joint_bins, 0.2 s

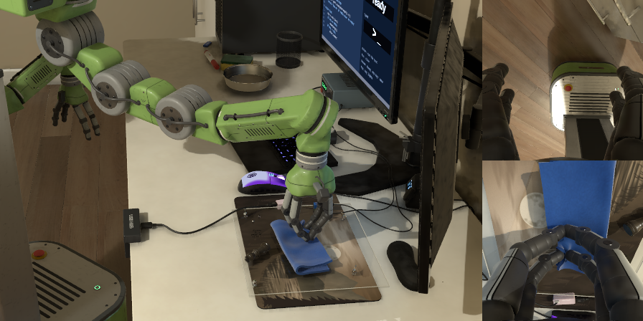R joints 86 58 16 37 124 140 -101, 112 -820 779, -3 -4 -100, -76 65 0, 0, tips 18 -1 147, 18 6 148, -18 11 147, -18 -6 148. L joints -7 -30 45 98 118 150 -145, 369 161 594, 0 0 -100, 0 -100 0, 126, tips 18 74 147, 18 -74 147, -18 -74 147, -18 74 147. Torso joints 469. Camera -916 -1382 1605, 71 50 -50, 59 -81 2

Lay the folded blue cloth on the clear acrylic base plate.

128 125 131 129 126 131 126 0 128 128 128 128 128 128 128 128 128 128 128 128 128 128 128 128 128 128 128 255 128 128 128 128 128 128 128 128 128 128 128 128 128
